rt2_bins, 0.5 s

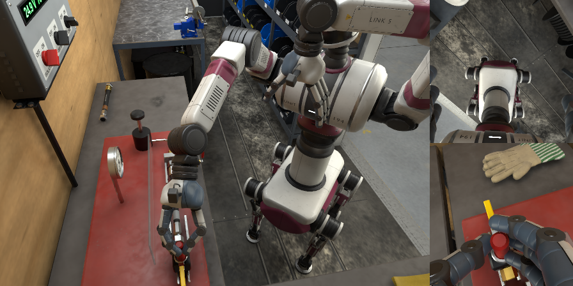R 853 -63 161, 65 37 -67, 50 -86 0, 11, tips 0 -16 144, 23 -3 143, 0 12 147, -23 9 146. L 461 0 333, 0 0 -100, 0 -100 0, 126, tips 0 76 145, 23 -74 147, 0 -74 147, -23 -74 147. Camera 1071 182 751, -61 -43 -67, -57 82 0

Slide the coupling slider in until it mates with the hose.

0 121 121 127 128 128 128 255 128 128 128 128 128 128 128 128 128 128 128 128 128 128 128 128 128 128 0 128 128 128 128 128 128 128 128 128 128 128 128
